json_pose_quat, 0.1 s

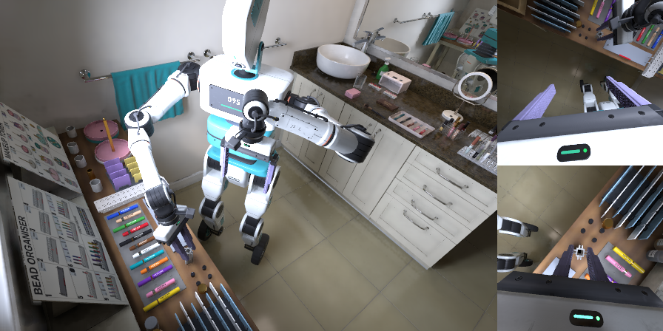R 552 48 64, -1 34 -94, 100 2 0, 33. L 407 168 353, 0 0 -100, 0 -100 0, 128. Base. Camera 965 352 961, -70 -22 -68, -40 91 10
{"right": {"position": [0.552, 0.048, 0.064], "rotation": [0.125, -0.688, -0.705, -0.122], "gripper": 0.033}, "left": {"position": [0.407, 0.168, 0.353], "rotation": [0.000, 1.000, 0.001, 0.000], "gripper": 0.128}, "base": [0.000, 0.000, 0.000]}

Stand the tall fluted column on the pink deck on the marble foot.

{"right": {"position": [0.552, 0.047, 0.082], "rotation": [0.125, -0.691, -0.702, -0.123], "gripper": 0.000}}
